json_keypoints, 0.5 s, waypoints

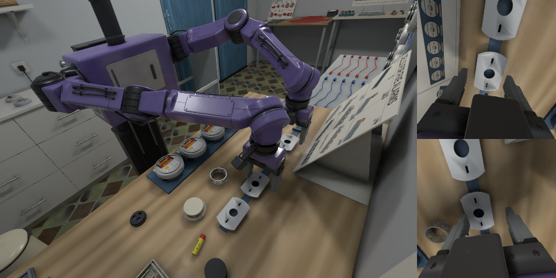R 644 -2 48, 0 0 -100, 100 2 0, 70. L 629 227 45, 0 0 -100, -100 -1 0, 70. Base. Camera 799 -320 485, -58 53 -62, 74 66 -13
{"right": {"points": [644.6, -1.4, 168.5, 599.2, -2.5, 48.6, 689.2, -0.8, 48.3]}, "left": {"points": [629.4, 227.5, 164.9, 584.0, 226.8, 45.0, 674.1, 228.1, 44.8]}, "base": [0.0, 0.0, 0.000]}

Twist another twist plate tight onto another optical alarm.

{"right": {"points": [627.2, -2.1, 170.1, 582.6, -3.3, 49.9, 672.7, -1.7, 50.2]}, "left": {"points": [626.8, 227.2, 165.6, 581.3, 226.4, 45.7, 671.4, 227.7, 45.4]}, "base": [0.1, 0.0, -0.001]}
